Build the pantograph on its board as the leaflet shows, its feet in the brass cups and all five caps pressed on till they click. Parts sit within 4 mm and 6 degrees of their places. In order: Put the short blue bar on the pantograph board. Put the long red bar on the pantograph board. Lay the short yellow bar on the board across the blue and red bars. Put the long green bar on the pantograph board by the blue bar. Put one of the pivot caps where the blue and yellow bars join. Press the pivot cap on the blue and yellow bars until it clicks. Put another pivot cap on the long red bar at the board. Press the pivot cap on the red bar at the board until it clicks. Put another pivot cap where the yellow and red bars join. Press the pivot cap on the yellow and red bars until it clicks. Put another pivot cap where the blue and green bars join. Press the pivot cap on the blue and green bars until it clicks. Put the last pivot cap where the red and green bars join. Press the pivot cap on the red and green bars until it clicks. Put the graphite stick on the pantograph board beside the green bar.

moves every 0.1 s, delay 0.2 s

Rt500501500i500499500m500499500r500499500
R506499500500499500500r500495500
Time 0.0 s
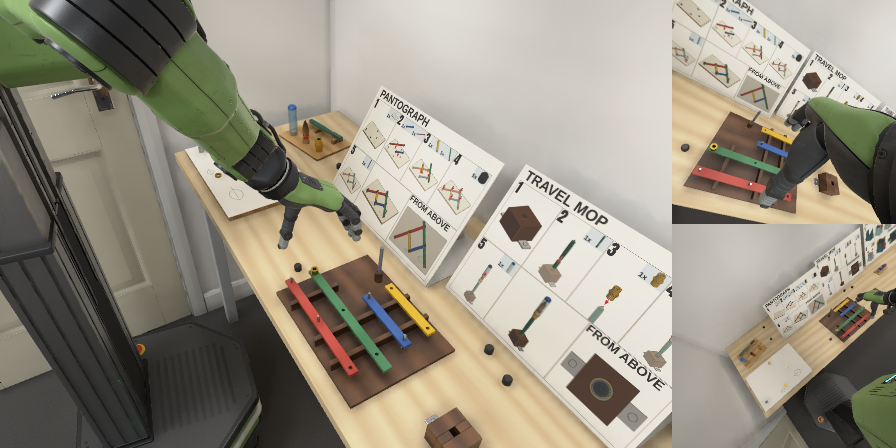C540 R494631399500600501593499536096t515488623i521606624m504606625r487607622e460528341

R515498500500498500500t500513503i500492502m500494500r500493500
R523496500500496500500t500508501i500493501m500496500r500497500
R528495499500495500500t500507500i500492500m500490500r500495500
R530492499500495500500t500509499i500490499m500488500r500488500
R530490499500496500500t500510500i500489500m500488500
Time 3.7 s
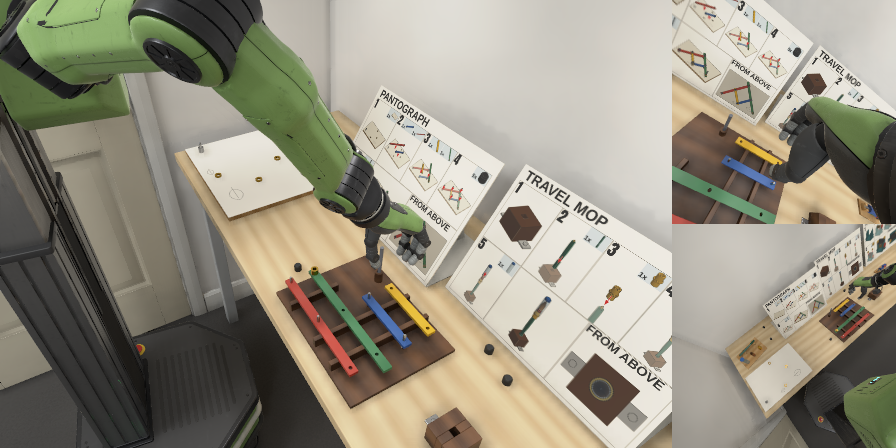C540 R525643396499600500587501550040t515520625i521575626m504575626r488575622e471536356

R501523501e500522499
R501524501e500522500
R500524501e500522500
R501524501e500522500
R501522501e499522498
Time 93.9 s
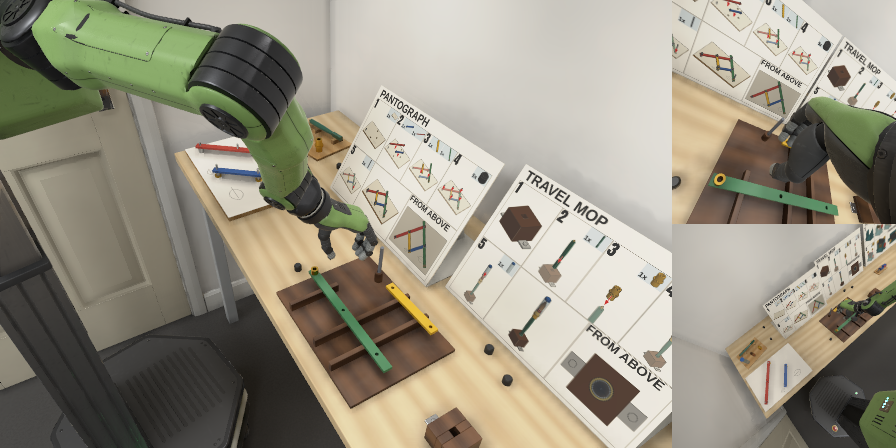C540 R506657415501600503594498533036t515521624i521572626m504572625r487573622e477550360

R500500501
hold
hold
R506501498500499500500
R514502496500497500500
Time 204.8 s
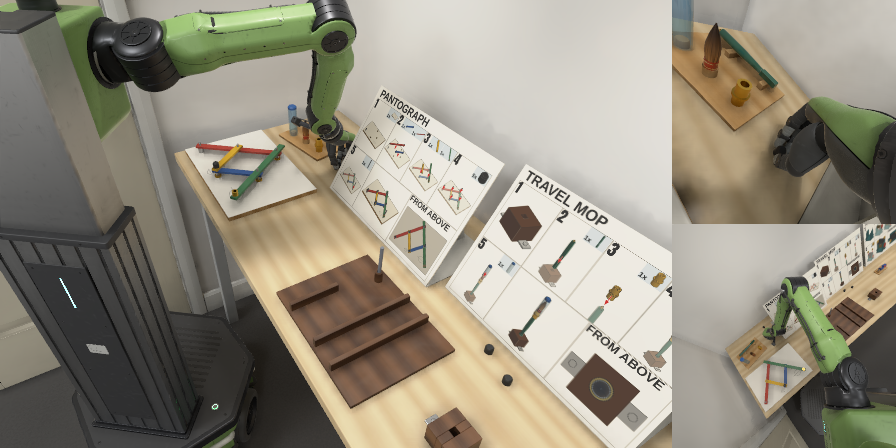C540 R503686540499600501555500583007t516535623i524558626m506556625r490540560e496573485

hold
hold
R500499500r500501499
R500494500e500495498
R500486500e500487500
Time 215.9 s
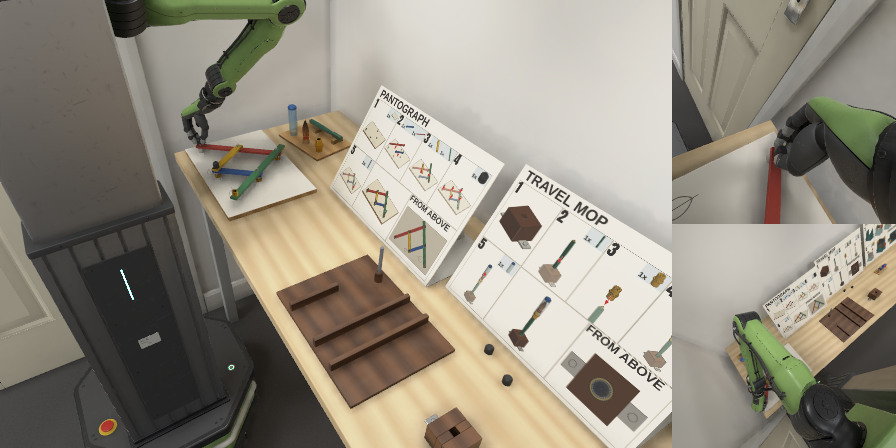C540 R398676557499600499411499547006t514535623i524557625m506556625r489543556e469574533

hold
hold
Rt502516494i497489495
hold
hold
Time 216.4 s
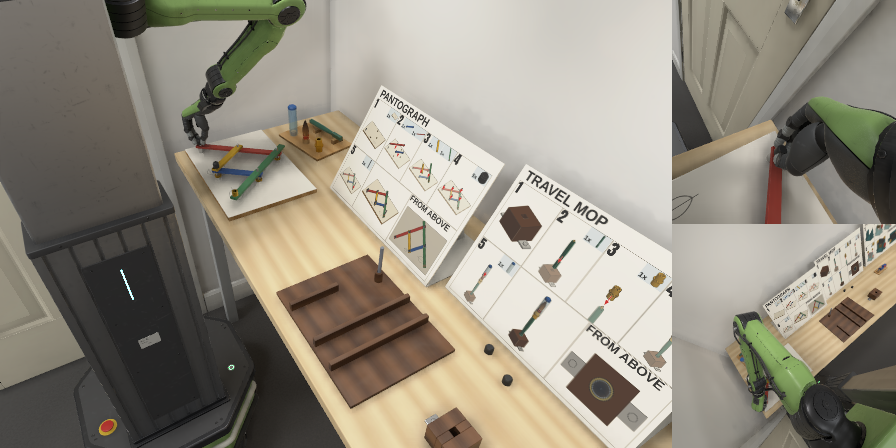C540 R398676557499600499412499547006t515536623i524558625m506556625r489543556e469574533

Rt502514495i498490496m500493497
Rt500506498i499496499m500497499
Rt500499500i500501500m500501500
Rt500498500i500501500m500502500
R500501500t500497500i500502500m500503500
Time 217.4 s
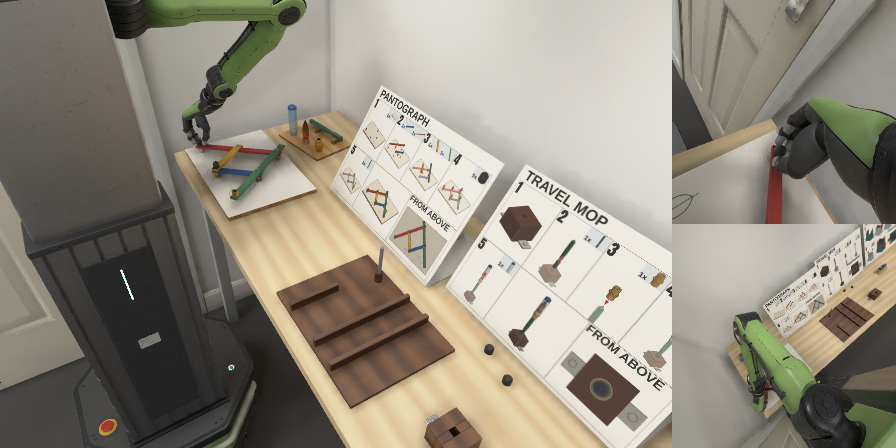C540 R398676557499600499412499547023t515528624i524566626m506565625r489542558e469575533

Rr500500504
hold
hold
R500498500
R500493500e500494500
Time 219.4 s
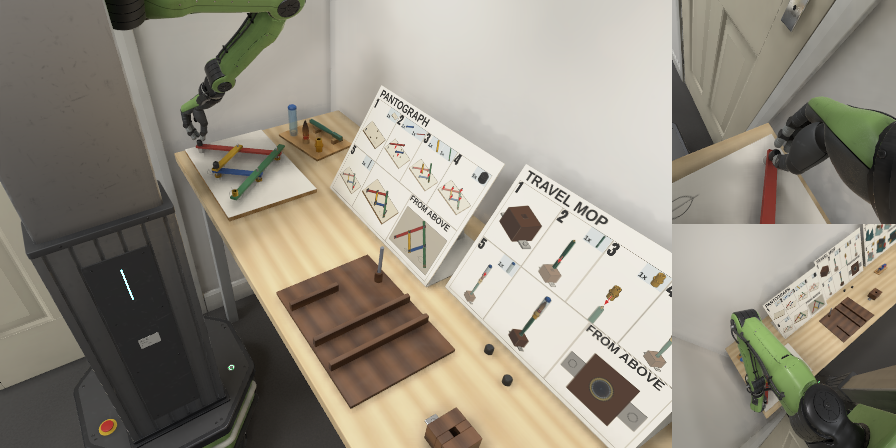C540 R398672557499600499412500547007t515536625i524557626m506559625r490541565e469570533

Rt500505500m500495500
hold
Rt500509497i499495498m500496498
Rt502519492i497490495m500491495r500500497
Rt503528486i496485493m499487493
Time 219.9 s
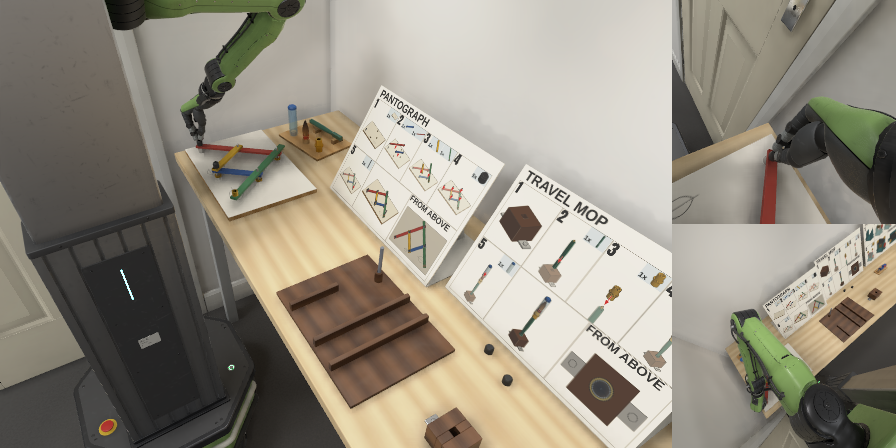C540 R398672557499600499412500547000t515542625i524551626m506552625r490541565e469570533

Rt504529484i495485492m499487492r500500497
Ri494486494r500500497
R500501500t503524487i494490495m499488493
R500503500t503515492m501494497r500500497
R500505500t503512493r500501497
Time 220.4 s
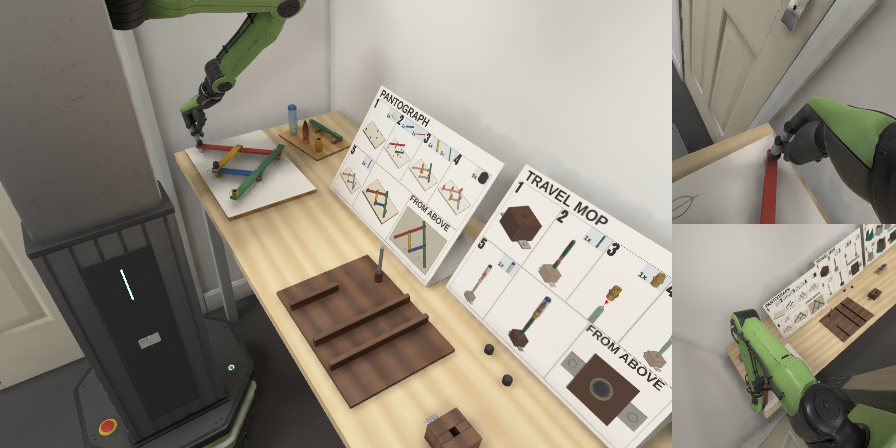C540 R398672557499600499412499547000t515558617i525545624m505542619r490541561e469571533

R500504500t502513492
Rr500501498
Rr500501498
hold
Rr500501499
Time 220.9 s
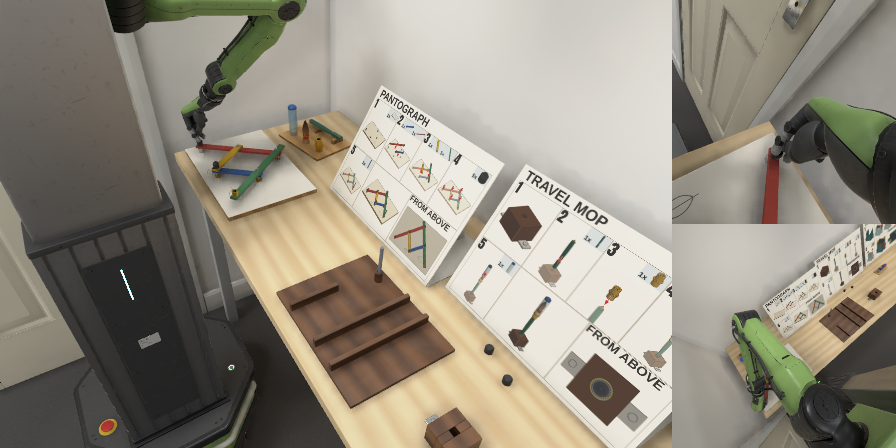C540 R398674557499600499412499547000t515559617i524544623m505542619r490542557e469572533

hold
R500501500
R501502500
R502502500
R504503500
R504503500
R503502500
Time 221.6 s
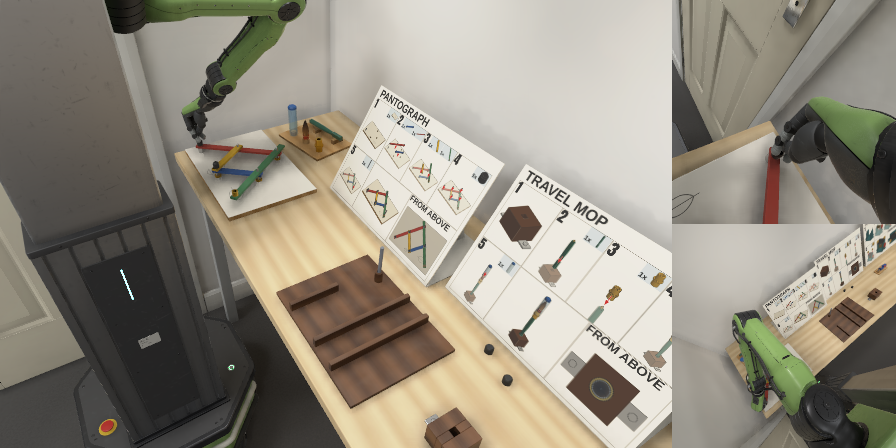C540 R399674556499600499412499547000t515559617i524544623m505542619r490543556e470572532

Rt503510494
hold
hold
R502500501
R502495501e500494499
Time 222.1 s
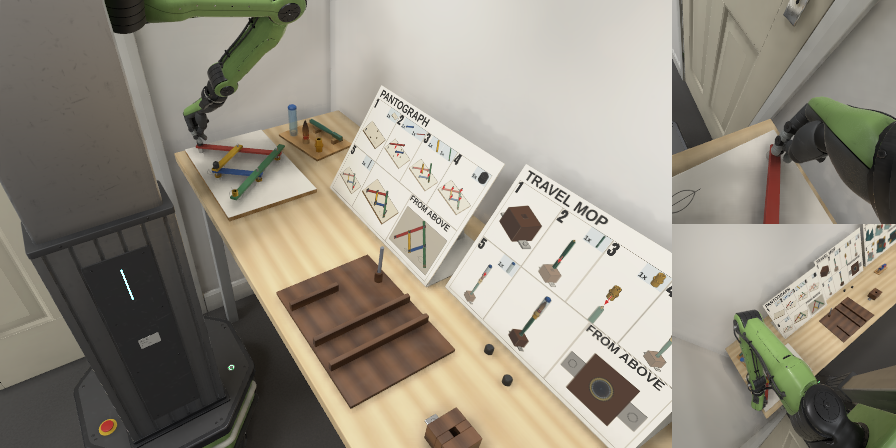C540 R399675556499600499411499546000t515561616i524544623m505542619r490543556e470573532

R501490500e500489500
R500489499t503507496i496493497m501499499e500488500
R500493499t503510494i495492496m500497498
hold
Rt502510494i496488494m500498500
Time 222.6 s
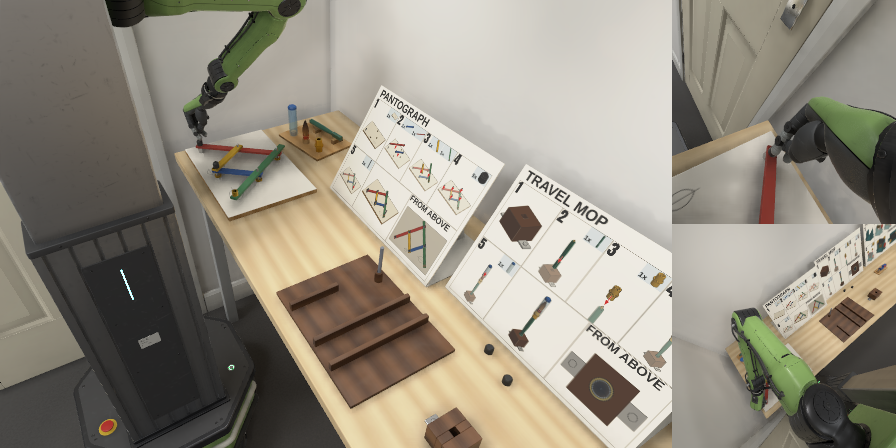C540 R400671557499600499411500547000t517560617i525546624m505542619r490543556e470569532

hold
Rt504511493
Rt503507496i500494498m500501500
Rt512512494i502502501m500503502r500500501
Rt529519488i506535506m502534513r500495517
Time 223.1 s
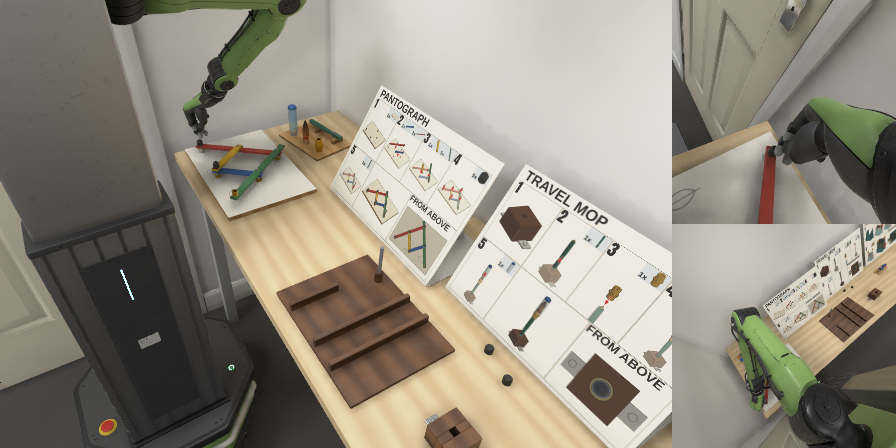C540 R400671557499600499412499547000t514559617i521545623m505539618r490543556e470569532

Rt539525479i506568495m502578508r498512551
Rt541530470i504586473m500601486r494562560
Rt532530464i498568473m498577470r492606519
Rt507521473i496527480m498533479r495586488
Rt500511485m499507493r499531486
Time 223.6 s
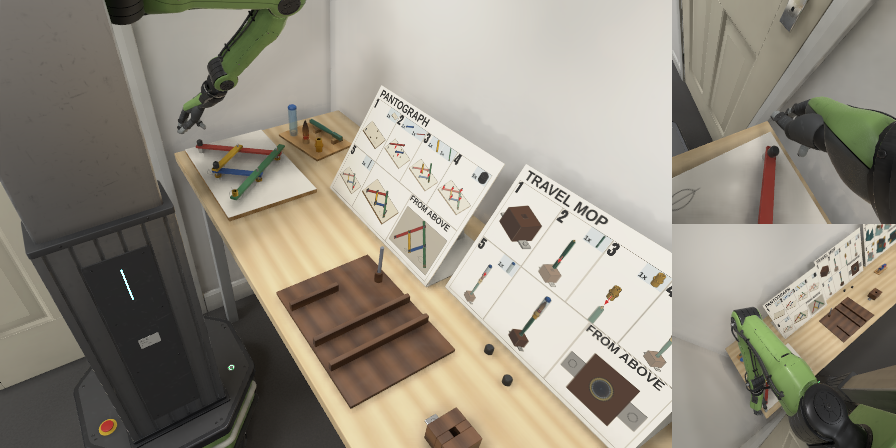C540 R400671557499600499412499547031t557593588i529634607m505643613r484604621e470569532

Rt500501499i495493507m499494505r500502498
Rt500487509i490464523m499455520r501474515
Rt492471514i490431526m500411503r504432511
Rt480459507i495425513m502409464r507410476
Rt468455495i500451501m503446453r506436450
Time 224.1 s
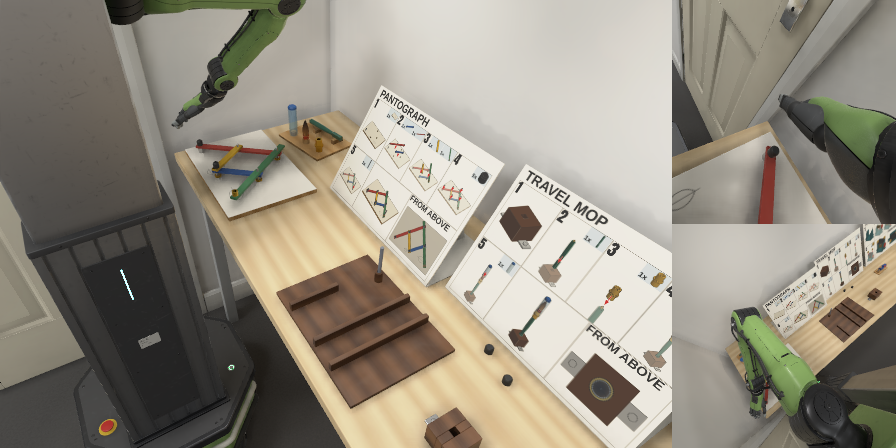C540 R400671557499600499412499547000t554590586i517602625m503597626r484605620e470569532

Rt476469493m502485471r503475457
Ri500495499m500497492
Ri500495499m500500494r500499493
Rt498498499i500495499r500500496
Ri501496499
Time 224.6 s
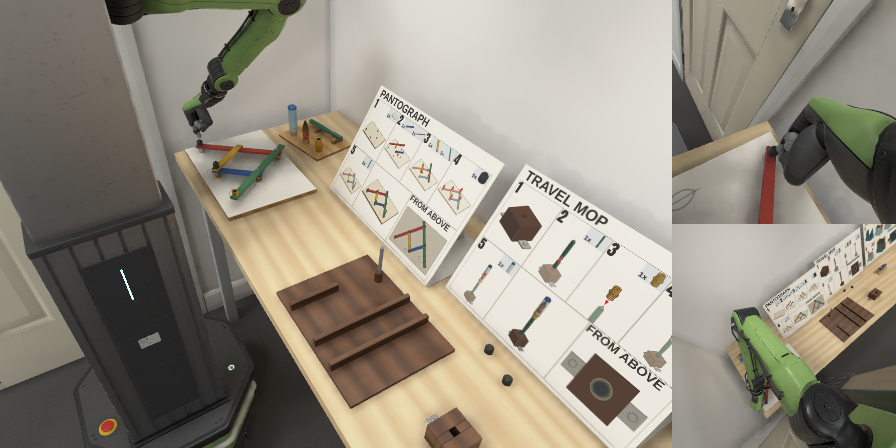C540 R400671557499600499412499547000t522546581i517552626m506543578r490540569e470569532

hold
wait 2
R498499501
R497497502
R496496502
R496497501
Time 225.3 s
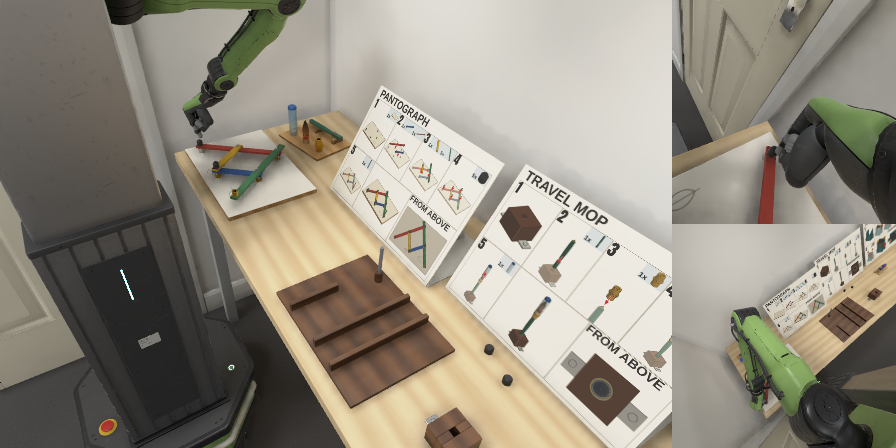C540 R400671557499600499412499547000t521544581i518548625m506544575r490540566e470568532

R497498500
hold
hold
hold
R500502500
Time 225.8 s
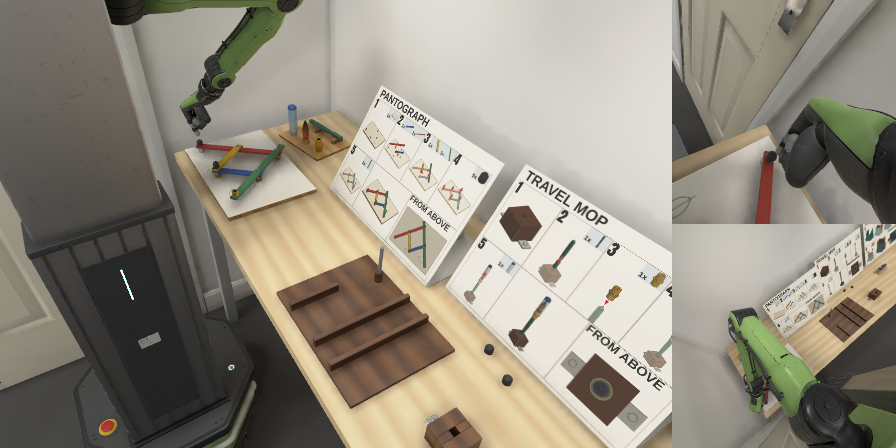C540 R398670557499600499411500547000t521544581i518548625m506544575r490540566e469568533

R500507500e500508499
R500512500e500512500
R500512500e500512500
hold
R501503500i499501500
hold
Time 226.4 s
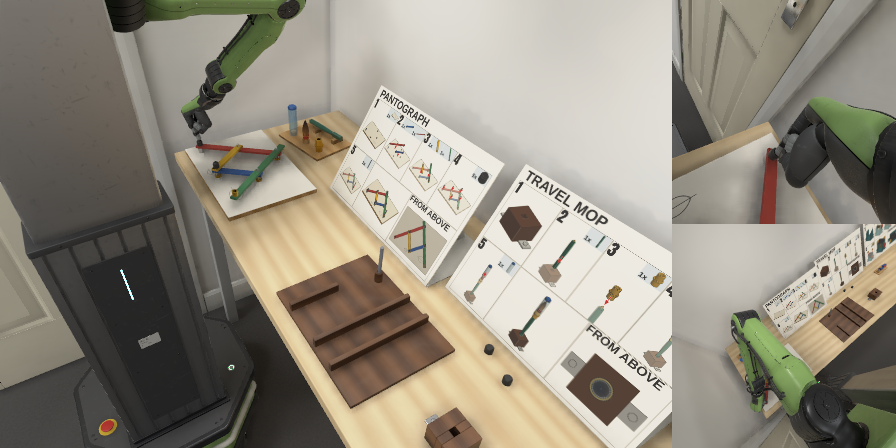C540 R398673557499600499412499547000t521544581i518546624m506544575r490540566e469572534

hold
Ri499503501
Ri499504501
R504503499
R505504499i499504502
R506505499i499507502
R508506500i499506502
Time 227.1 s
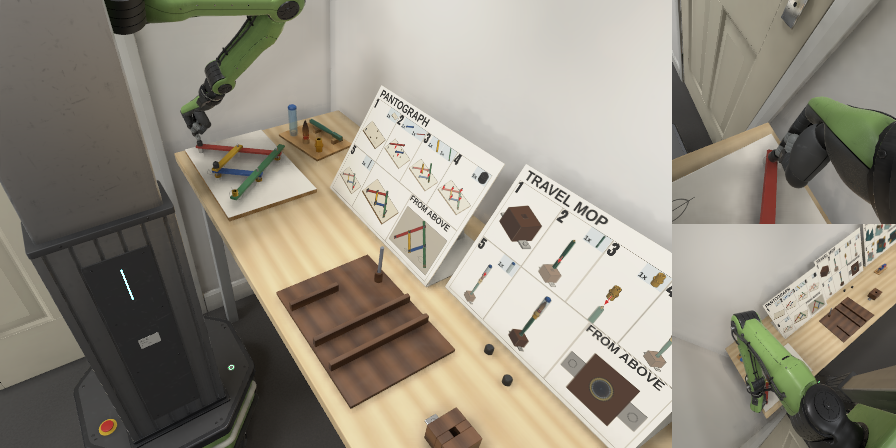C540 R398674557499600499411499546000t521544581i518546623m506544575r490540566e469572534

R508507500
R509507499i498508503
Ri499503501
Ri499506502
Ri499504501
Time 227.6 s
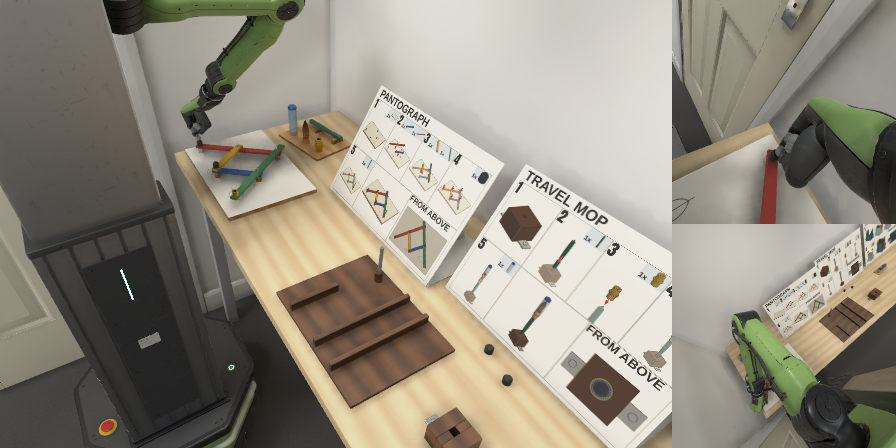C540 R398673557498600499411498546000t521544581i517546624m506544575r490540566e469572533

Ri499506502
Ri499505501
R507506499
R506505499
R504503499i499503502
R502502500i500497500
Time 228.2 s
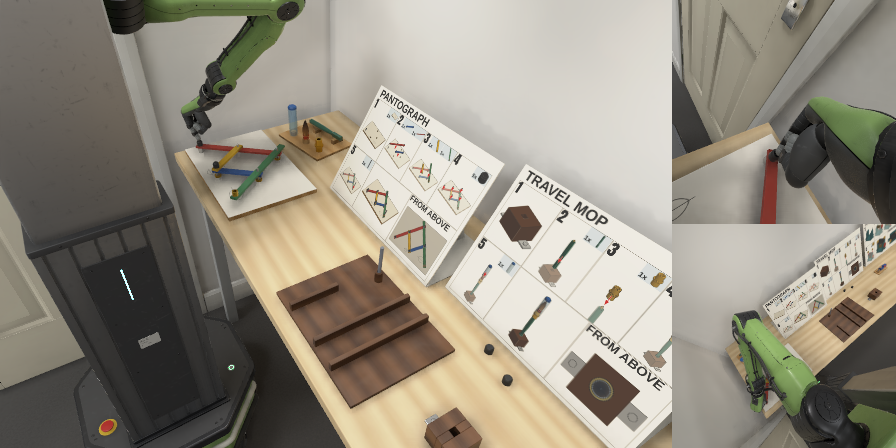C540 R398674557498600499411499546000t521544581i517547623m506544575r490540566e469572533

Ri501495499
Ri501495498
Ri501493497
hold
R502500499
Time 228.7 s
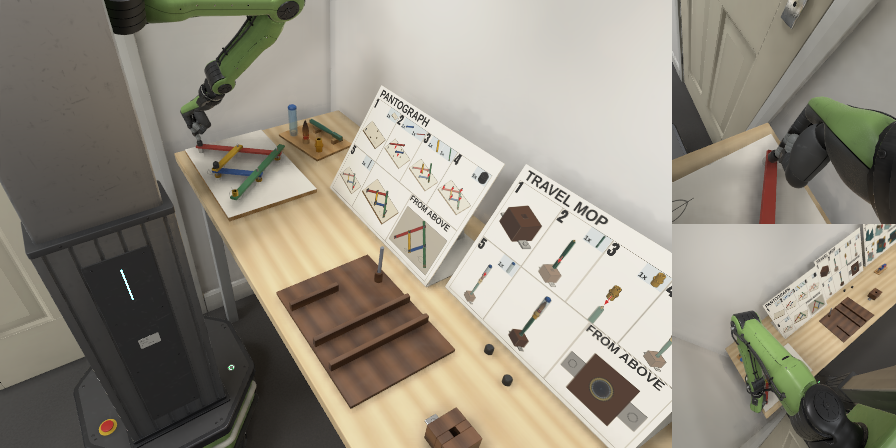C540 R398674557499600499412499547000t521544581i518542622m506544575r490540566e469572534

R501496499i500501501e500496499
R500491499i499504502e500491500
R500489500i499504502e500489500
R500492500i499503501
Ri500502501
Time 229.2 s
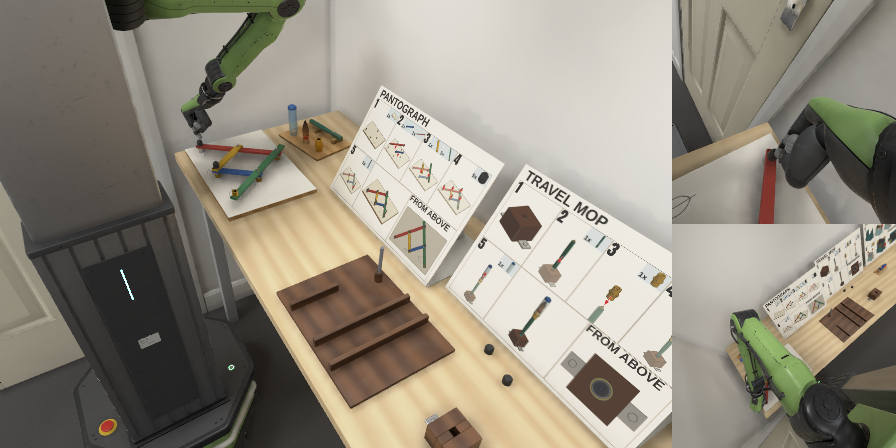C540 R398671557499600499412500547000t521544580i518544623m506544575r490540566e469569533

hold
Ri500502501
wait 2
Rt500500503i499506501m500500501
Rt499496522i499518504m499501514
Rt496476541i501541504m499518538
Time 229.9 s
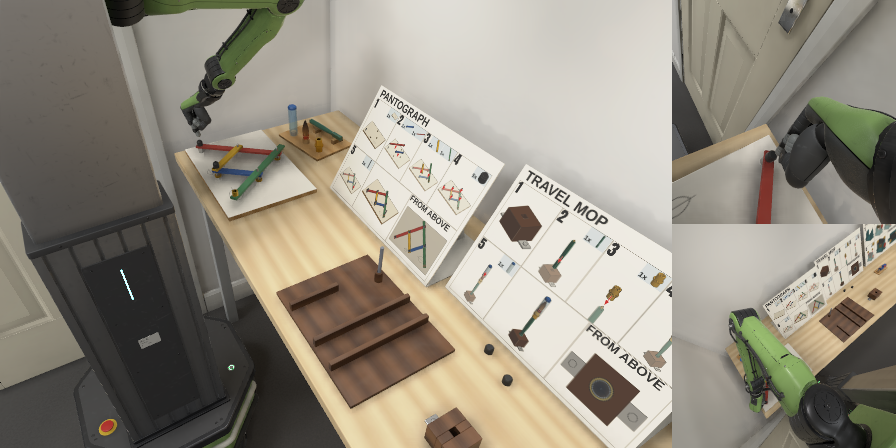C540 R398670557499600499412499547000t521544581i518548625m506544575r490540566e469568533

Rt495452537i505546501m500549546
Rt496454519i505536497m501557531
Rt498470502i505520496m501543510
Rt499486498i503511497
hold
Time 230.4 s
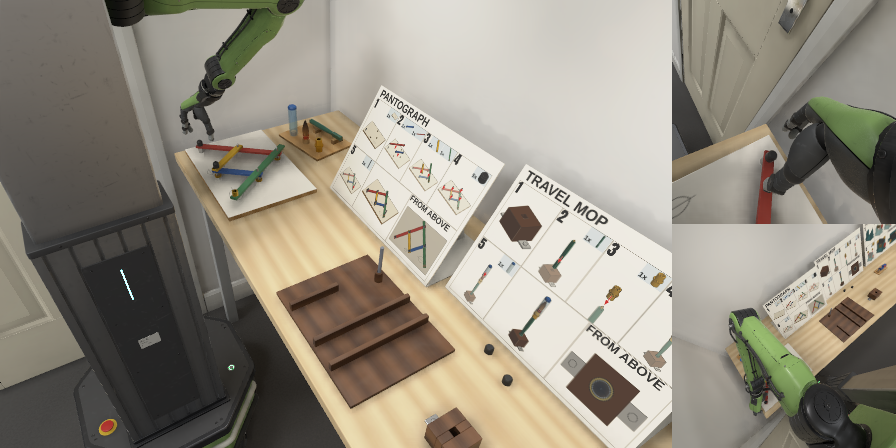C540 R398670557499600499412499547090t516495625i522599626m506600626r490540566e469568533

Rt500496499m500502500
hold
Rt500505501i500498501m500498500
Ri500495501m500495500
Rm500495500
Rt500505501m500498500
Rt500502500i500499500m500498500
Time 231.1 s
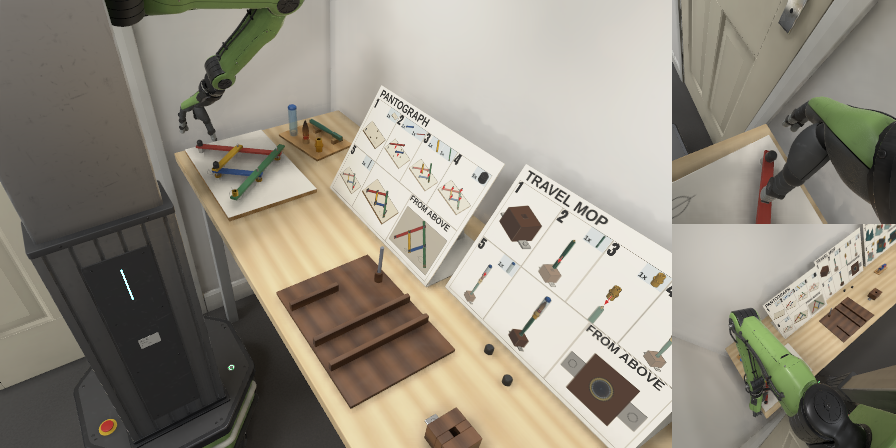C540 R398670557499600499412499547093t515493624i524601625m506601625r490540566e469568533

R499500499t500505500i500495500m500495500
Rt500504500m500495500
Rt500505500i500496500m500495500
Rt500501500m500499500
Rt500510500i500495500m500495500r500500499
Rt500501500i500499500m500499500
Rt500511500i500495500m500494500r500500499
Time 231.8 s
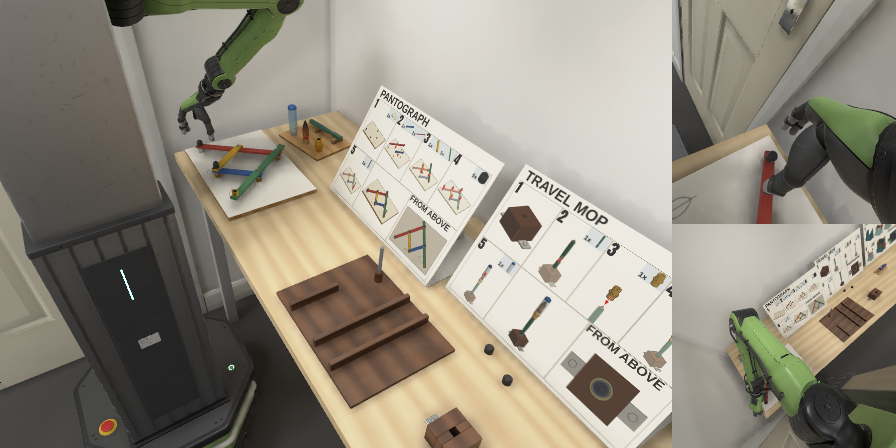C540 R398670557499600499412499547079t515501625i524594626m506595625r490540566e469569533

Rt500500499i500499500m500498500r500500501
Rt500503500i500496500m500495500r500500501
R500500499t500502500i500496500m501495500
Ri500496500
Ri500496500m500495500
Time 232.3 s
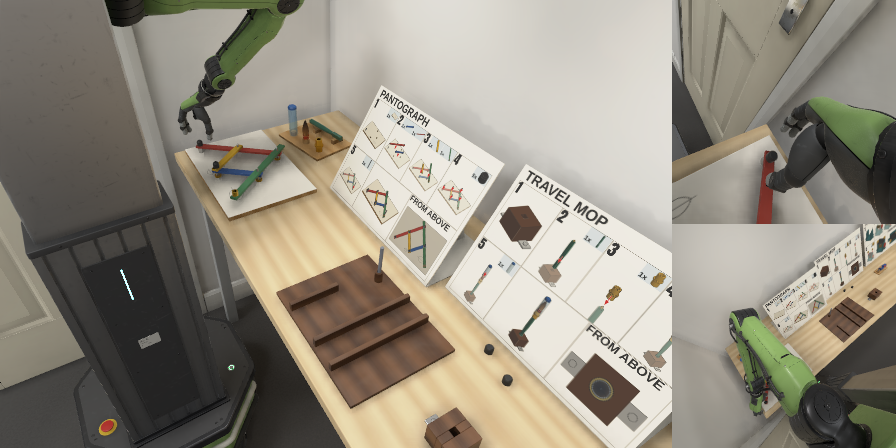C540 R398670557499600499412499547066t515508624i524589626m506589625r490540566e469569533

Rt500503500i500498500m500498500
Rt500499500
Rt500504500i500498500m500498500r500500499
Rt500501500i500499500r500501500
Rt500504500i500495500m500495500
R499499499t500504500m500495500
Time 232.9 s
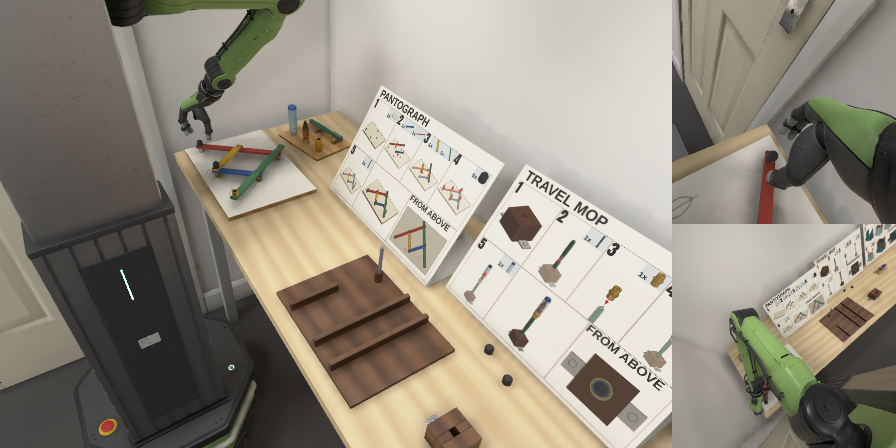C540 R398670557499600499412499547055t515513625i524584626m506583625r490540566e469569533

Ri500495500m500495500
Rt500504500i500495500m500496500r500499500
Rt500504500i500497500
Rt500499500m500499500
Rt500505499i500496499m500497499r500500499
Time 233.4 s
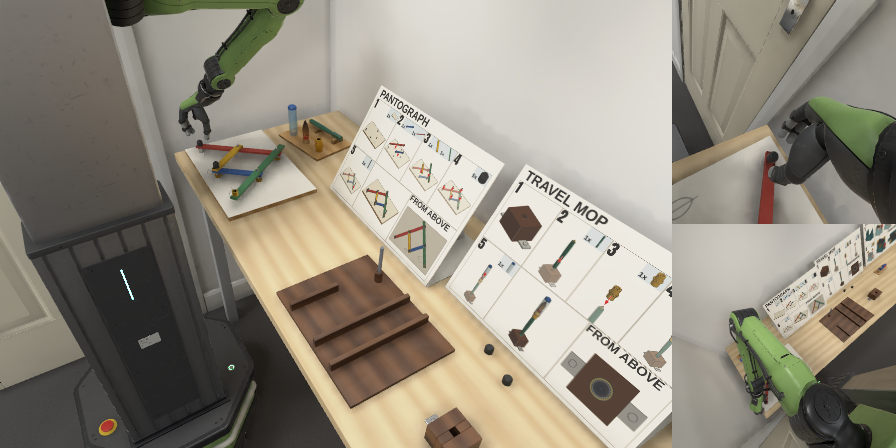C540 R398670557499600499412500547042t515519625i524576626m506576625r490540566e469569533

Rt500501500i500498500m500498500r500501500
Rt500504500i500495500m500496500
Rt500504500i500496500m500496500
Ri500496500m500496500
Rt500505499r500500499
Rt500499500m500500501r500499500
Rt500504500i500498500m500498500
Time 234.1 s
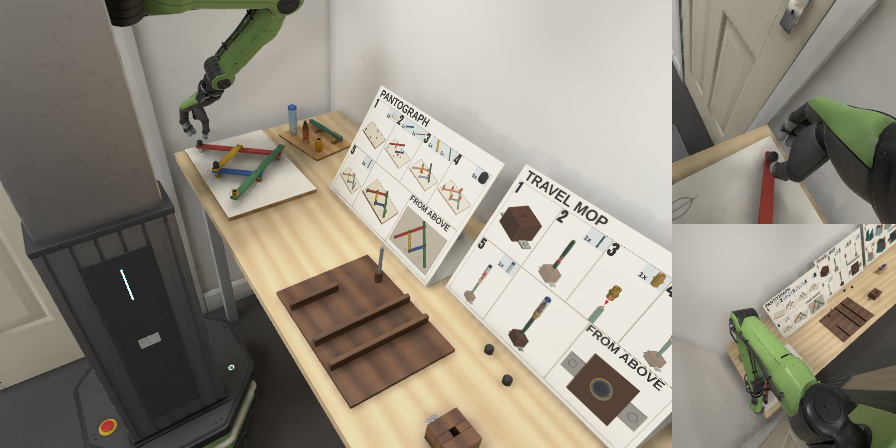C540 R398670557499600499412500547030t515525624i524570625m506569625r490541566e469569533

Rt500498501i500499500m500499500
Rt499500500
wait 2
R500501500
R500506500e500506500
R500513500e500513500
R499516500e500516500
R499513500e500513501
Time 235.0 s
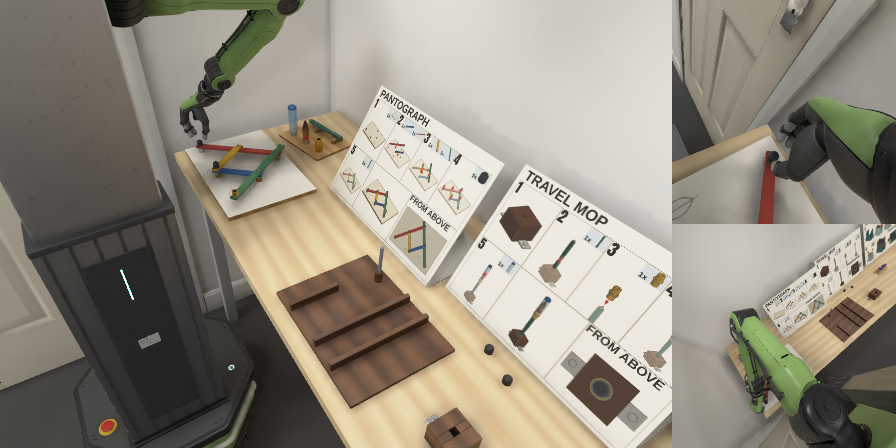C540 R398672556499600499412499547028t515525624i524568625m506568625r490540566e469571533

R499506500
hold
hold
hold
Ri500499500m500499500
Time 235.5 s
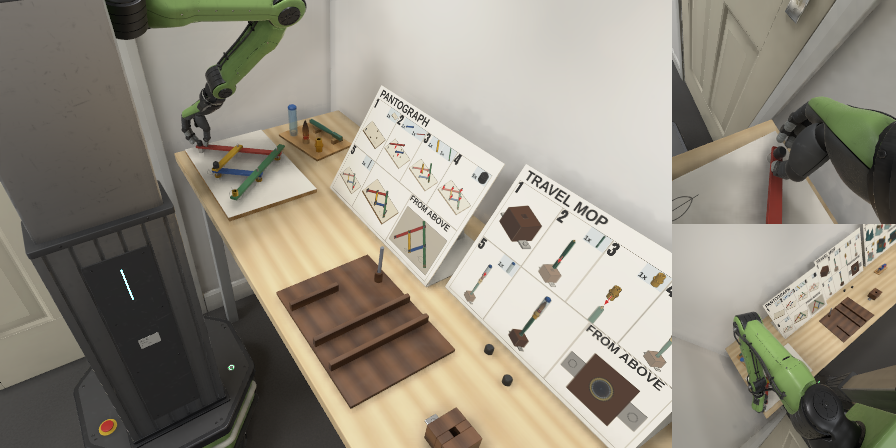C540 R398676557499600499412499547028t515525624i524568625m506568625r490540566e469575533

Rt500504500i500495500m500495500
hold
Rt500504500i500495500m500495500
Rt500504500i500495500m500495500
Ri500495500m500495500
Rt500503500i500495500m500495500
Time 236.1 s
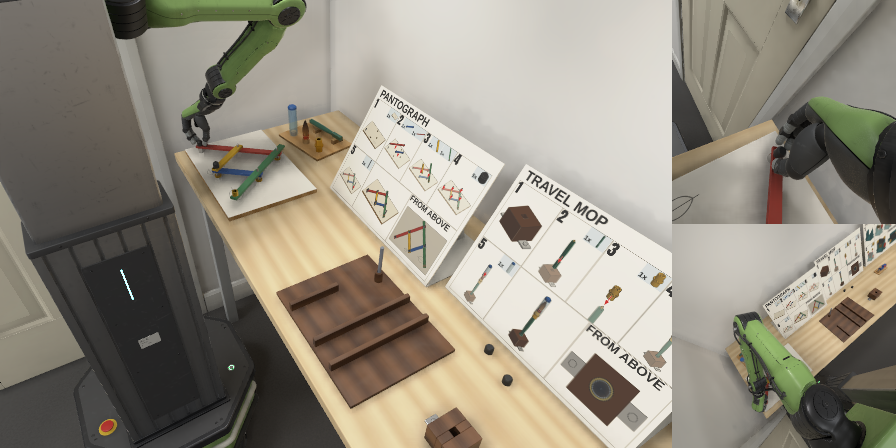C540 R398676556499600499412499547018t515529624i524562625m506563625r490540566e469575533

Rt500504501i500499500m500499500
Rt500504500m500500499
Rt500501499i500497499m500497499
Rt501505498i499494498m500494498r500500499
Rt501510497i499492498m500492498r500500497
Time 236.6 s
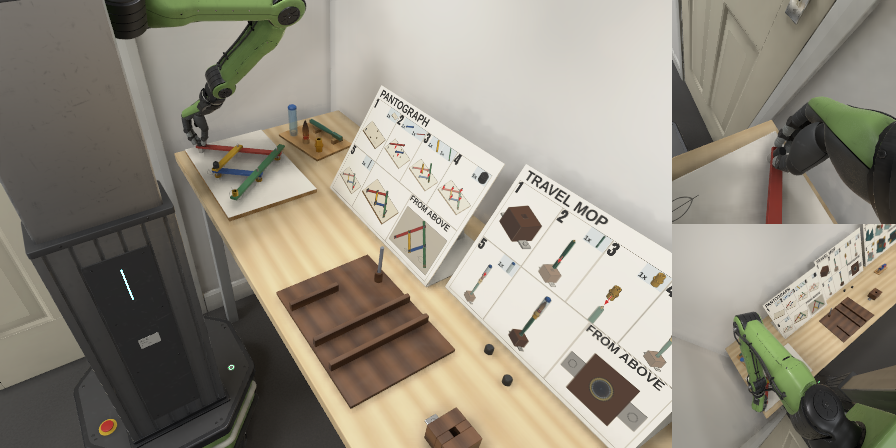C540 R398676556499600499412499547012t515533625i524560626m506560626r490540566e469575533

Rt501512497i498492498m499492497
Rr500500497
Rt501511496r500500497
Rr500500497
Ri499493497r500500497
